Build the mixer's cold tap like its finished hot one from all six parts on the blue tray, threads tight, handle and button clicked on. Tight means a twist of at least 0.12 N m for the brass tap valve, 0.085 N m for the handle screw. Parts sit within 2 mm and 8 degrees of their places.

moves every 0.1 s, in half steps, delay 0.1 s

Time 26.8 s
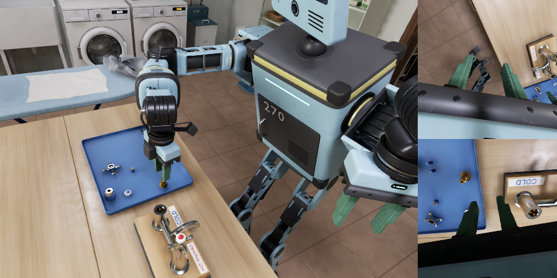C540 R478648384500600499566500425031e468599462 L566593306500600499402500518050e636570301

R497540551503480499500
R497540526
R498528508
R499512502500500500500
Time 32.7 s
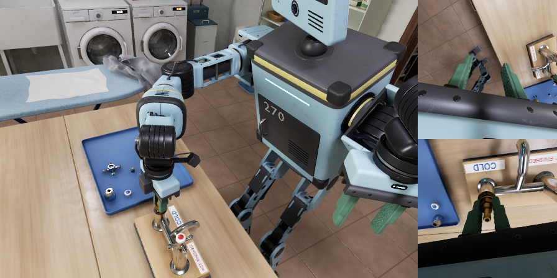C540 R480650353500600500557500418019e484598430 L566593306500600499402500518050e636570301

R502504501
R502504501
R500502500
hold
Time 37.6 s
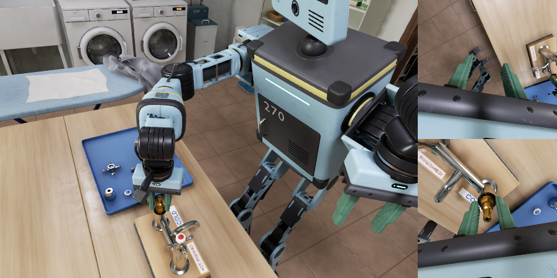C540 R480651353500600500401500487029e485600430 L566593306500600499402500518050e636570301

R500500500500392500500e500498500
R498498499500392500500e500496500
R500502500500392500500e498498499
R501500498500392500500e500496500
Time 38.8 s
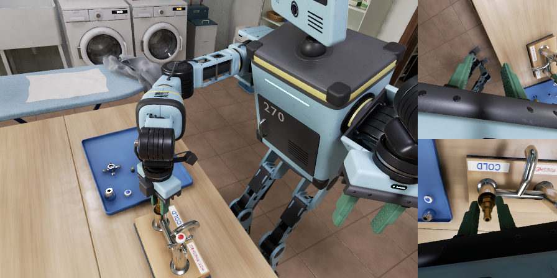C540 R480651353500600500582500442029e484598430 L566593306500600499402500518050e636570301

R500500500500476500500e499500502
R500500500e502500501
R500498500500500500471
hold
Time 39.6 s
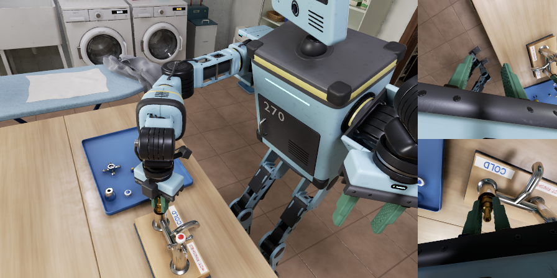C540 R480651353500600500587500451019e485598430 L566593306500600499402500518050e636570301

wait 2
R500500500500546500500
R500500500500590500500
R500500500500606500500
R500502500500608500500e500500500
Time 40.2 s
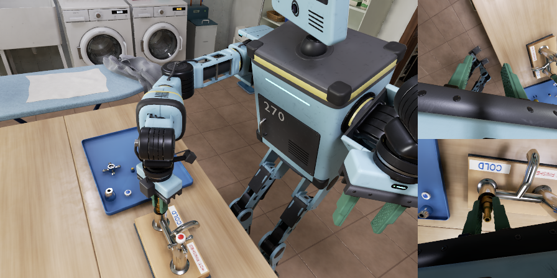C540 R480651353500600500559500420019e485599430 L566593306500600499402500518050e636570301

R500500500500610500500e500496500
R500500500500610500500
R500500500500608500500
R500500500500608500500
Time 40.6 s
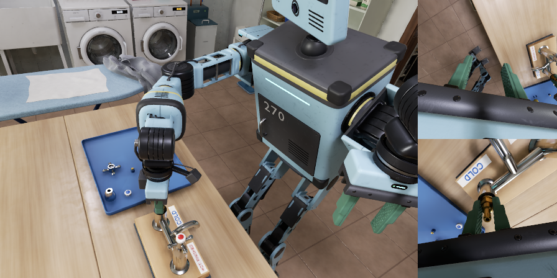C540 R480651353500600500483500401019e485599430 L566593306500600499402500518050e636570301

R500500500500608500500e499500502
R500500500500608500500e497498501
R500500500500608500500
R500500500500610500500
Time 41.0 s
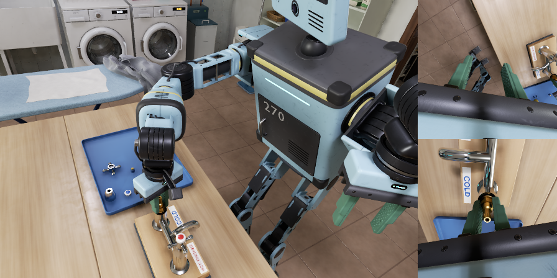C540 R480651353500600500418500443019e484600430 L566593306500600499402500518050e636570301

R500500500500610500500
R501500498500608500500e503500499
R501500498500610500500e503498499
R501502498500610500500e501500498
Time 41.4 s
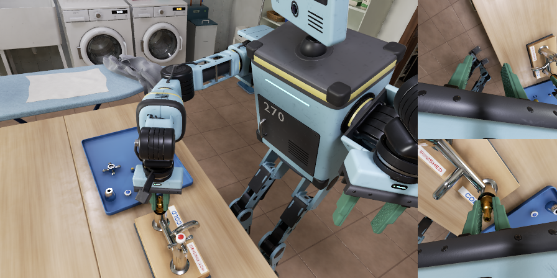C540 R480651353500600500402500520019e485600430 L566593306500600499402500518050e636570301

R501500498500608500500e500504500
R500500500500608500500e500504500
R501502498500610500500e502504501
R499502497500608500500e503504499
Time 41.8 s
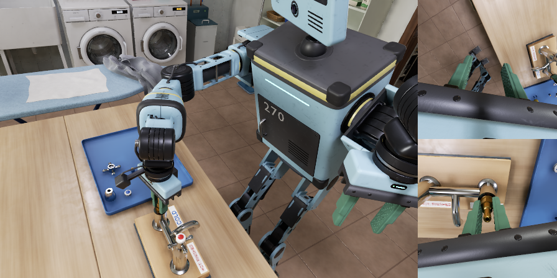C540 R480651353500600500447500585019e485601430 L566593306500600499402500518050e636570301

R499502497500608500500e503506499
R499502497500608500500e502506501
R499502497500610500500e500506500
R501500498500610500500e500506500
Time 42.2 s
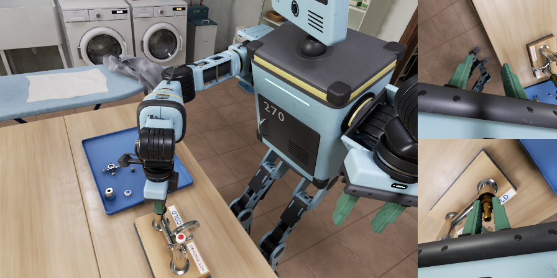C540 R480651353500600501524500597019e485602429 L566593306500600499402500518050e636570301

R501500498500610500500e502506501
R501500498500602500515e502504501
R501500498500564500510e502504501
R500500500500524500500e502502501
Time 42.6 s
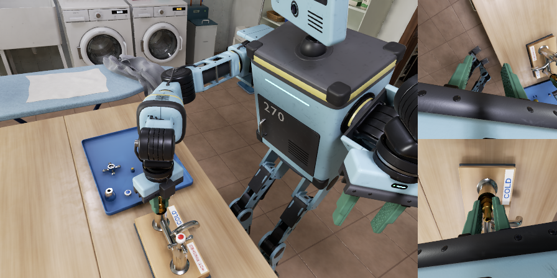C540 R480651353500600500584500554028e485603429 L566593306500600499402500518050e636570301

hold
R497500501500492500500
R498502499500454500500
R500500500500414500500
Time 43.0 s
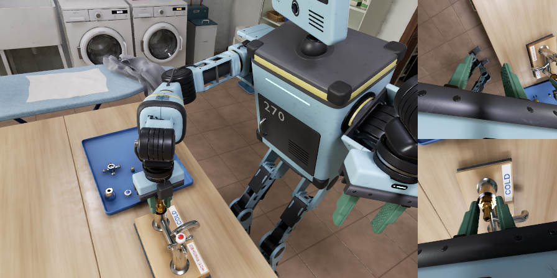C540 R480652353500600500583499556029e485603429 L566593306500600499402500518050e636570301

R500500500500396500500
R500500500500392500500e496492503
R500500500500390500500e496490503
R500500500500390500500e499494502
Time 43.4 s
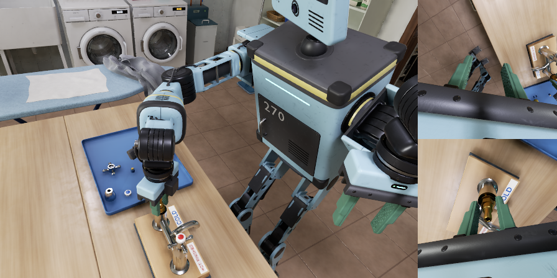C540 R480652352500600500522500598029e485602429 L566593306500600499402500518050e636570301

R500498500498392499500e499494502
R500500500500392500500e499494502
R500502500500390500500e500496500
R500502500500390500500e500496500
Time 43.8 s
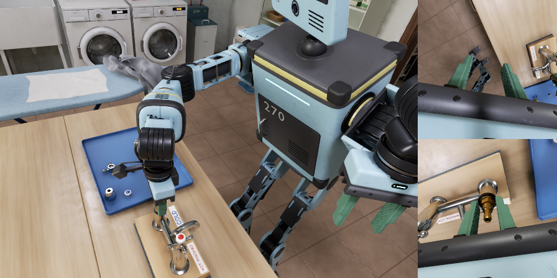C540 R480651353500600500453500588029e485601430 L566593306500600499402500518050e636570301

R500500500500392500500
R500500500500392500500
R500500500500392500500
R500500500500390500500
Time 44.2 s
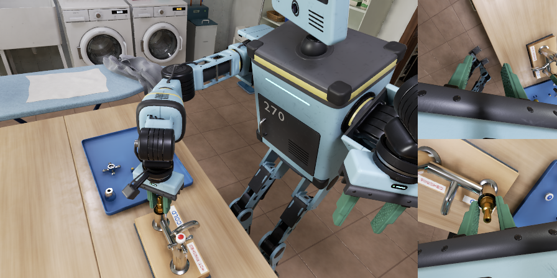C540 R480652352500600500402500518029e485601430 L566593306500600499402500518050e636570301

R500500500500390500500e497492501
R500498500500392500500e497490501
R499498502500392500500e499494502
R500498500500392500500e500496500
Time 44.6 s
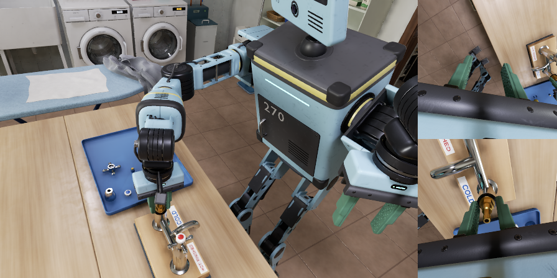C540 R480652353500600500419500441029e485599430 L566593306500600499402500518050e636570301

R500502500500392500500e500498500
R500504500500392500500e499500502
R500498500499390502500e499496502
R500502500499392502500e499498502
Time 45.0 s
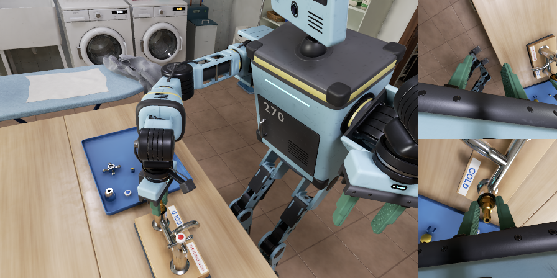C540 R480652353500600500486500401029e484599430 L566593306500600499402500518050e636570301

R500500500500390500500e500498500
R500500500500392500500e500498500
R500500500500392500500e500498500
R500500500500398500500e500498500
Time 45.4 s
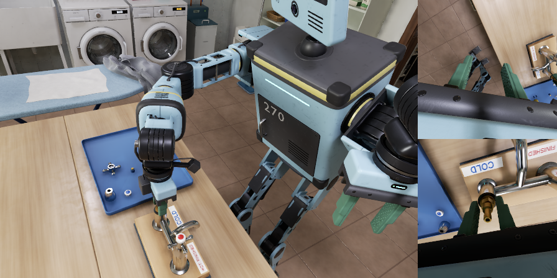C540 R480651353500600500562500421029e484598430 L566593306500600499402500518050e636570301

R500500500500436500500
R500498500500476500500
hold
R500500500500500500471
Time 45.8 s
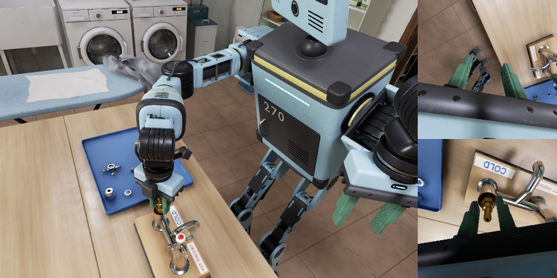C540 R480651353500600500587500451029e484598430 L566593306500600499402500518050e636570301

hold
hold
hold
hold
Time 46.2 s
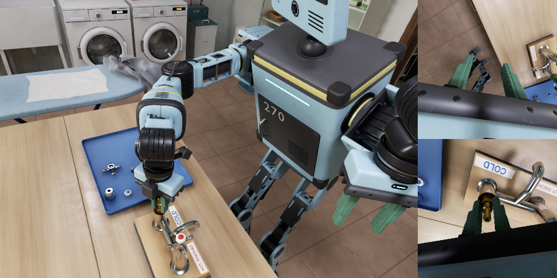C540 R480651353500600500587500451019e484598430 L566593306500600499402500518050e636570301

hold
R499500502500546500500
R499502502500590500500
R499502502500608500500e500500500
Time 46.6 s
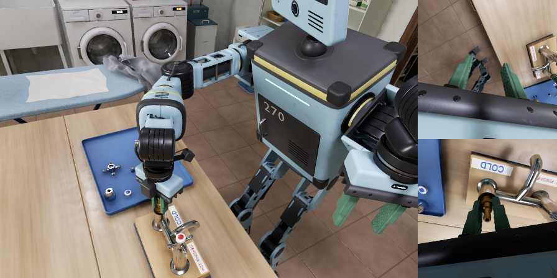C540 R480651353500600500574500433019e484598430 L566593306500600499402500518050e636570301

R499502502500608500500e500498500
R499502502500610500500
R499500502500610500500
R499502502500608500500
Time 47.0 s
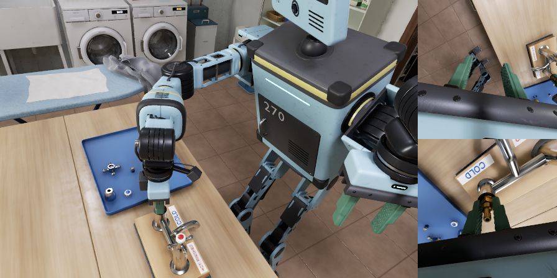C540 R480652353500600500493500400019e484599430 L566593306500600499402500518050e636570301

R499502502500608500500e500500500
R499502502500608500500e499498502
R499502502500610500500e499500502
R500500500500610500500e500504500
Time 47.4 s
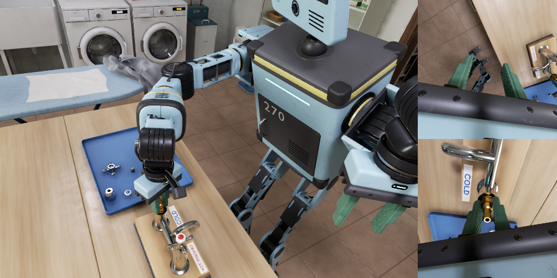C540 R480652353500600500430500428019e485599430 L566593306500600499402500518050e636570301

R498500499500608500500e501504498
R498500499500610500500e500504500
R498502499500610500500e500504500
R498502499500608500500e499504502
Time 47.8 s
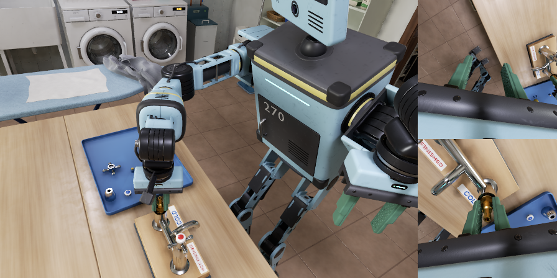C540 R480652353500600500401500511019e485600430 L566593306500600499402500518050e636570301

R500502500500608500500e501504503
R498502499500610500500e502504501
R498502499500610500500e502504501
R498502499500608500500e499506502
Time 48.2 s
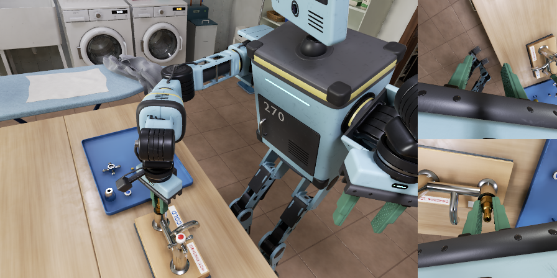C540 R480652353500600500439500579019e485601429 L566593306500600499402500518050e636570301

R500502500500608500500e499506502
R500502500500610500500e501506503
R500502500500608500500e502504501
R500502500500608500500e500506500
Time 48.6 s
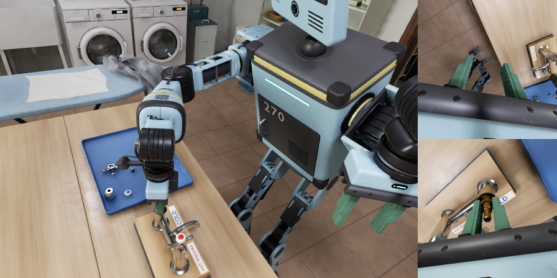C540 R480652353500600500515500599019e485602430 L566593306500600499402500518050e636570301

R500502500500610500500e500506500
R500502500500608500500
R500502500500602500514
R500502500500564500510
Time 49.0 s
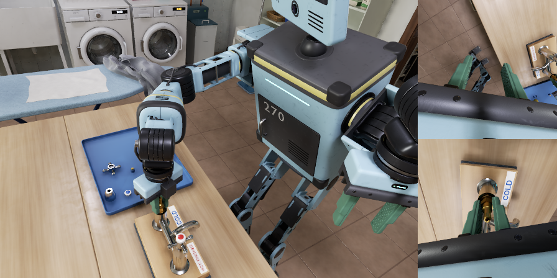C540 R480652353500600500580500559019e485603429 L566593306500600499402500518050e636570301

R500502500500524500500
R500498500
R500498500500492500500
R500498500500454500500
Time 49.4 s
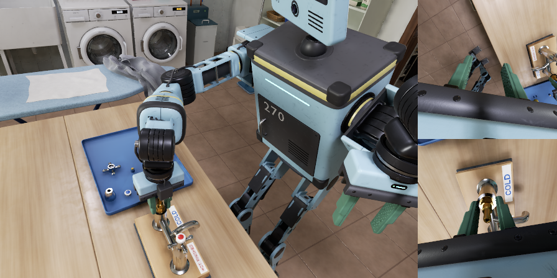C540 R480652353500600500585500552029e485604429 L566593306500600499402500518050e636570301

R498500499500414500500
R498500499500396500500e500488500
R500498500500392500500e497486501
R500498500500392500500e497492501
